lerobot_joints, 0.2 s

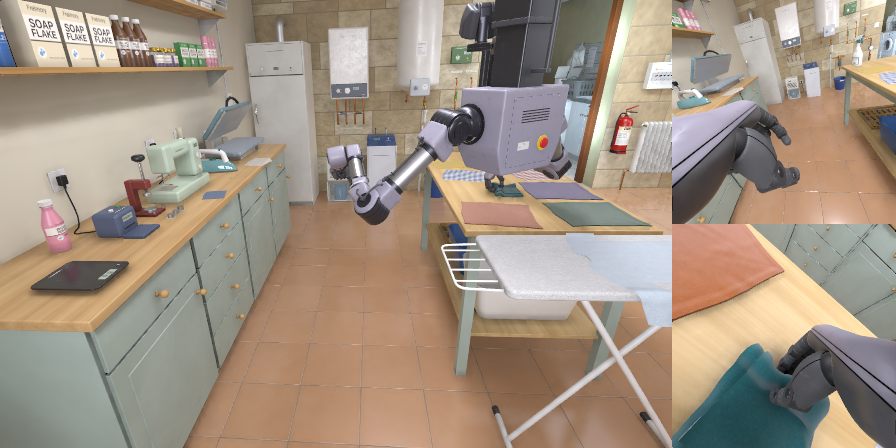R joints 9 44 93 60 -95 -57, 415 -491 842, -21 -29 -94, 43 83 -35, 17, tips 14 26 125, 21 58 126, 5 58 126, -12 57 122, -30 57 110. L joints 7 46 118 63 -63 18, 520 321 1003, 11 -45 -89, -96 17 -21, 20, tips 15 -22 124, 23 -71 125, 5 -44 75, -11 -40 66, -27 -38 60. Torso joints 454. Base. Camera -846 1063 1459, 83 -40 -39, -45 -89 -4
{"right_j1.pos": 9.4, "right_j2.pos": 43.7, "right_j3.pos": 93.2, "right_j4.pos": 59.7, "right_j5.pos": -95.4, "right_j6.pos": -56.9, "right_grip.pos": 18, "right_thumb_x.pos": 14.3, "right_thumb_y.pos": 26.1, "right_thumb_z.pos": 125.4, "right_index_x.pos": 21.4, "right_index_y.pos": 58.5, "right_index_z.pos": 126.0, "right_middle_x.pos": 5.0, "right_middle_y.pos": 58.0, "right_middle_z.pos": 125.8, "right_ring_x.pos": -11.6, "right_ring_y.pos": 56.6, "right_ring_z.pos": 122.1, "right_little_x.pos": -30.2, "right_little_y.pos": 57.4, "right_little_z.pos": 109.7, "left_j1.pos": 6.9, "left_j2.pos": 45.7, "left_j3.pos": 118.3, "left_j4.pos": 63.3, "left_j5.pos": -62.6, "left_j6.pos": 17.9, "left_grip.pos": 21, "left_thumb_x.pos": 15.1, "left_thumb_y.pos": -22.2, "left_thumb_z.pos": 124.5, "left_index_x.pos": 22.6, "left_index_y.pos": -70.6, "left_index_z.pos": 125.4, "left_middle_x.pos": 5.0, "left_middle_y.pos": -43.5, "left_middle_z.pos": 74.7, "left_ring_x.pos": -11.3, "left_ring_y.pos": -40.1, "left_ring_z.pos": 65.8, "left_little_x.pos": -27.0, "left_little_y.pos": -37.6, "left_little_z.pos": 59.9, "t1.pos": 453.9, "forward.pos": 0.0, "left.pos": 0.0, "turn_left.pos": 0.0}

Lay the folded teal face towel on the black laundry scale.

{"right_j1.pos": 7.0, "right_j2.pos": 51.7, "right_j3.pos": 94.8, "right_j4.pos": 71.4, "right_j5.pos": -91.0, "right_j6.pos": -55.9, "right_grip.pos": 2, "right_thumb_x.pos": 15.3, "right_thumb_y.pos": 30.3, "right_thumb_z.pos": 124.4, "right_index_x.pos": 20.5, "right_index_y.pos": 51.0, "right_index_z.pos": 125.1, "right_middle_x.pos": 5.0, "right_middle_y.pos": 52.0, "right_middle_z.pos": 124.8, "right_ring_x.pos": -10.6, "right_ring_y.pos": 50.6, "right_ring_z.pos": 121.6, "right_little_x.pos": -29.2, "right_little_y.pos": 51.4, "right_little_z.pos": 109.7, "left_j1.pos": 7.0, "left_j2.pos": 45.6, "left_j3.pos": 118.2, "left_j4.pos": 63.3, "left_j5.pos": -62.7, "left_j6.pos": 17.9, "left_grip.pos": 20, "left_thumb_x.pos": 15.2, "left_thumb_y.pos": -22.4, "left_thumb_z.pos": 123.8, "left_index_x.pos": 22.7, "left_index_y.pos": -69.9, "left_index_z.pos": 124.8, "left_middle_x.pos": 5.0, "left_middle_y.pos": -44.2, "left_middle_z.pos": 74.2, "left_ring_x.pos": -11.3, "left_ring_y.pos": -40.8, "left_ring_z.pos": 66.2, "left_little_x.pos": -27.0, "left_little_y.pos": -37.6, "left_little_z.pos": 60.2, "t1.pos": 454.0, "forward.pos": 0.0, "left.pos": 0.0, "turn_left.pos": 0.0}
